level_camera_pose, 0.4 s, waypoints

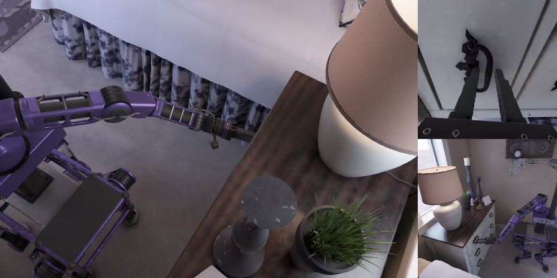R 246 1168 640, 96 9 -25, -9 100 3, 27. Camera 1221, 5 88 48, 100 -5 0
R562792410596509475491600503027

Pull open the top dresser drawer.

R562792410596509475491600503000
